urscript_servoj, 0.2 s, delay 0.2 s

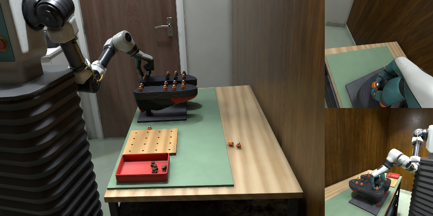R joints 22 -6 88 -30 -82 39, 535 -263 964, 0 0 -100, 74 -67 0, 7, tips 15 30 124, 15 62 126, 6 43 74, -10 40 66, -21 39 59. Torso joints 460. Base. Camera -950 -858 1439, 87 31 -38, 30 -95 -9
servoj([0.3863, -0.0971, 1.5436, -0.5198, -1.4360, 0.6851])
rq_move(236)
set_thumb([0.015, 0.030, 0.124])
set_index([0.015, 0.062, 0.126])
set_middle([0.006, 0.043, 0.074])
set_ring([-0.010, 0.040, 0.066])
set_little([-0.021, 0.039, 0.059])
set_torso([0.460])
set_base([0.000, 0.000, 0.0000])

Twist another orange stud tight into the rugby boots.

servoj([0.4767, -0.1475, 1.3585, -0.7337, -1.5644, 1.1147])
rq_move(255)
set_thumb([0.019, 0.060, 0.112])
set_index([0.021, 0.032, 0.111])
set_middle([0.006, 0.043, 0.070])
set_ring([-0.010, 0.040, 0.062])
set_little([-0.021, 0.039, 0.056])
